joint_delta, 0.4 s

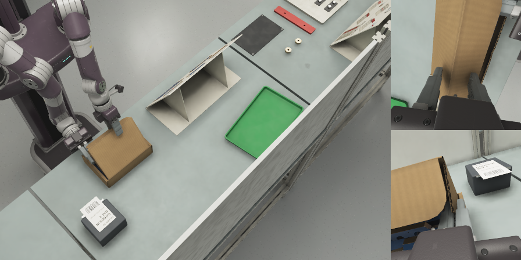R joints -29 39 87 58 34 -84 5, 474 -104 99, 98 -10 -17, -11 -99 -5, 6. L joints -26 36 11 109 -43 11 -25, 468 21 173, 30 -1 -95, -95 4 -30, 44. Torso joints 846. Base. Camera 1191 -382 1578, -31 38 -87, 73 69 4

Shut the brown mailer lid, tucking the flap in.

R500498500502501500499497 L506523525460463493532500
